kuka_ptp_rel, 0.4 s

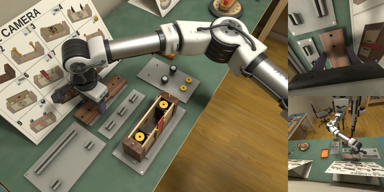R joints 4 95 -92 73 -84 90 -41, 760 335 18, 0 0 -100, 94 34 0, 62. Torso joints 556. Camera 381 416 636, 43 -31 -85, -58 -81 1

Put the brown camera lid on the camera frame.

PTP_REL {A1 0.00, A2 0.50, A3 0.32, A4 -0.06, A5 0.34, A6 0.44, A7 -0.03}
GRIP(48.1)
